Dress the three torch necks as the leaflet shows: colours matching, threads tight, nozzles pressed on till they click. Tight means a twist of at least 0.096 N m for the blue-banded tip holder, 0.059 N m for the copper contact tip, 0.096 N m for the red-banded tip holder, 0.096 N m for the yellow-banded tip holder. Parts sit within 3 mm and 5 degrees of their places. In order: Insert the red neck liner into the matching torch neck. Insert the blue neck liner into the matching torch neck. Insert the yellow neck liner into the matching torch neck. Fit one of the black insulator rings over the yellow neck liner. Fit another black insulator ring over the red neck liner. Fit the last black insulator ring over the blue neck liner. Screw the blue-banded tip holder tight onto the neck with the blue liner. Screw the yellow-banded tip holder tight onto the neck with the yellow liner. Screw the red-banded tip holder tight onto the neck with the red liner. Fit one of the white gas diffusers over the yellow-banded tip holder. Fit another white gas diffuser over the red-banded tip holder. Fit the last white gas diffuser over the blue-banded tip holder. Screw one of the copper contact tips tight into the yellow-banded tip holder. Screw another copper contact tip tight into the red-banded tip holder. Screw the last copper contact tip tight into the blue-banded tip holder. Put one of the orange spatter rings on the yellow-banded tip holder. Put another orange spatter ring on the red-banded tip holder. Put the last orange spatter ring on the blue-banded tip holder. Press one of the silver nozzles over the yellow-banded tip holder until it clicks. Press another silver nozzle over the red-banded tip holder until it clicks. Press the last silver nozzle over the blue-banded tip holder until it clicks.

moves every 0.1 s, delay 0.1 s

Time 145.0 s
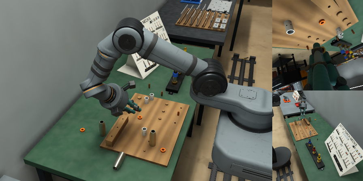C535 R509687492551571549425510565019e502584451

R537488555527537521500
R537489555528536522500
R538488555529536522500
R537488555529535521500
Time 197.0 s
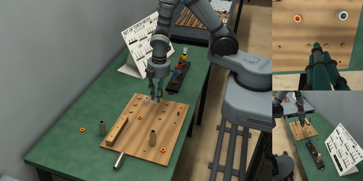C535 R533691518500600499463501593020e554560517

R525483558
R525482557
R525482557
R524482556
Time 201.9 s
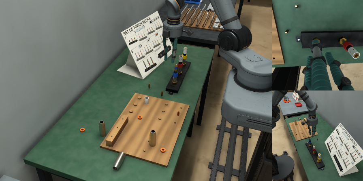C535 R548679573501600500463501593035e575561544

R464520452
R464520452
R464520451
R465520452
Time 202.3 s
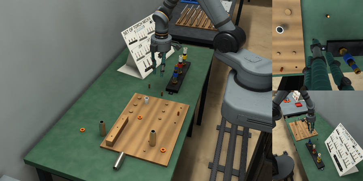C535 R532688552501600500463501593035e559564535

R468522457
R472525463
R481526475
R490525487
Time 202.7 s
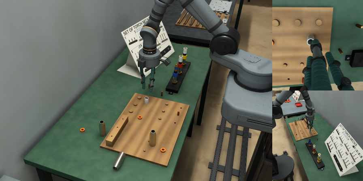C535 R520699535502600500463501593035e544572526

R497515496
hold
hold
hold
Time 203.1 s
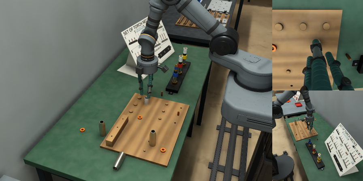C535 R519703534501600499463501593035e541574527

R500508500
R500515500
R500516501
R500514500
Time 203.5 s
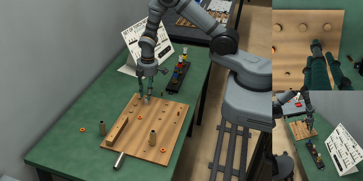C535 R519708534501600499463501593035e538578528

R500512500
R500511500
hold
R500502500500500501465
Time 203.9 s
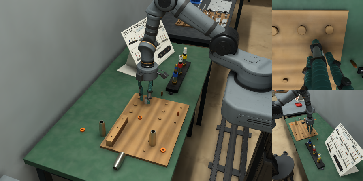C535 R519712534501600499463501593035e536582529

hold
hold
hold
hold
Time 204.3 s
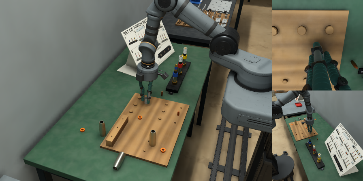C535 R519712534500600499463501593021e537582529

hold
hold
hold
R503483503
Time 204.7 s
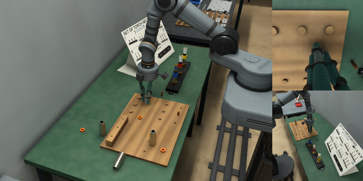C535 R519712534500600499463501593020e537582529

R508467509
R522461522
R535462535
R541464542
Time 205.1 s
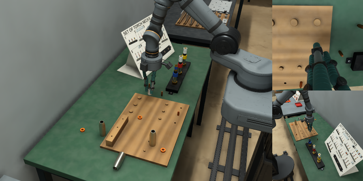C535 R528696543499600500463500593020e551569532

R542465544500500499500
R542465543
R543465543
R543468543
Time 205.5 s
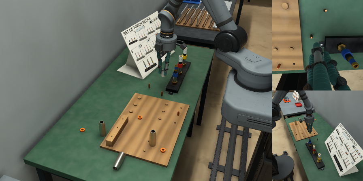C535 R546681562499600499463500593020e573559539

R540474541
R530491532
R519508520
R508510509
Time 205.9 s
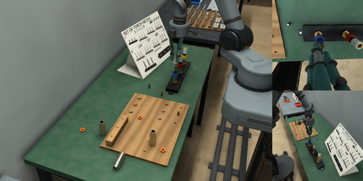C535 R559676576500600499463501593020e584559545

R502504503
hold
hold
R500503500
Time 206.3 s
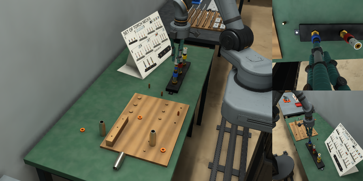C535 R560677576500600499463500593020e584559546

R500507500
R500508500
R500506500
R500503500
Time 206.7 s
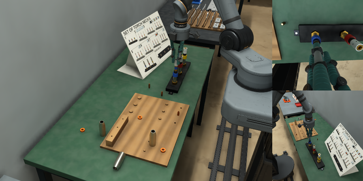C535 R560680576500600499463501593020e583560547

hold
hold
R500508500
R500516500
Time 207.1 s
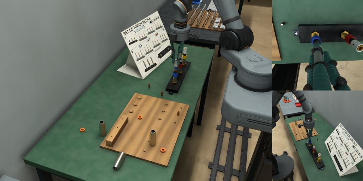C535 R560682576500600499463501593020e582561548

R500518500
R500515500
R500508500
R500503500500500500510
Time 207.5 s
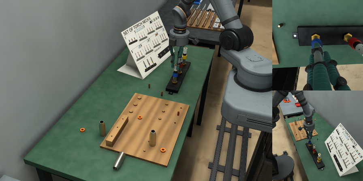C535 R560688576500600499463501593020e579564551

hold
hold
hold
hold
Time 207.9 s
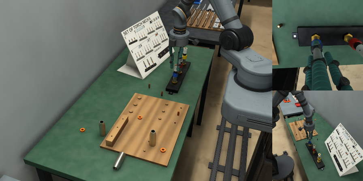C535 R560688576500600499463501593030e579565552

hold
R500483500
R499466500
R498451498
R496450493500500500493
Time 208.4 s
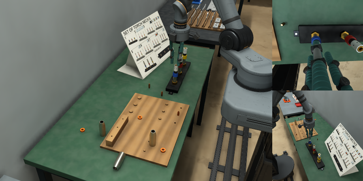C535 R559675576500600499463501593030e584558544

R486484483
R476526473
R472549470
R474553471
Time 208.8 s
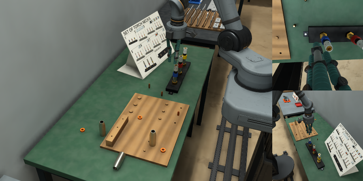C535 R551681566500600499463501593023e576559541

R477552472
R479550474
R483543480
R488532487
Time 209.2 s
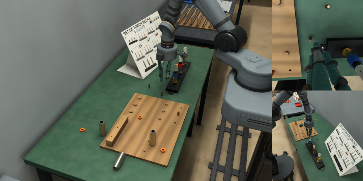C535 R542702555501600499463501593023e557572544

R495517494
R499505498
hold
hold
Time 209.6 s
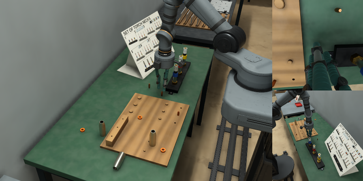C535 R541707554500600500463501593023e554576545

R500510500
R500520500
R500522501
R499517501
